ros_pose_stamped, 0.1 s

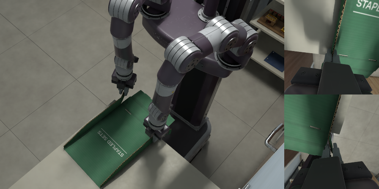R 325 -120 908, 0 0 -100, 37 -93 0, 12. L 402 117 894, 0 0 -100, -9 -100 0, 7. Base. Camera 964 441 2192, -44 -32 -84, -65 76 5
right_pose: {position: {x: 0.3250, y: -0.1203, z: 0.9078}, orientation: {x: -0.982, y: -0.188, z: -0.001, w: 0.001}}
right_gripper: {position: 0.0124}
left_pose: {position: {x: 0.4023, y: 0.1172, z: 0.8935}, orientation: {x: -0.999, y: 0.046, z: 0.002, w: 0.001}}
left_gripper: {position: 0.0065}
base: {forward: 0.0000, left: 0.0000, turn_left: 0.000}

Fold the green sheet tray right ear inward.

right_pose: {position: {x: 0.3259, y: -0.1203, z: 0.9080}, orientation: {x: -0.982, y: -0.188, z: 0.000, w: 0.001}}
right_gripper: {position: 0.0094}
left_pose: {position: {x: 0.4023, y: 0.1173, z: 0.8935}, orientation: {x: -0.999, y: 0.046, z: 0.001, w: 0.001}}
left_gripper: {position: 0.0044}
base: {forward: 0.0001, left: 0.0000, turn_left: 0.000}
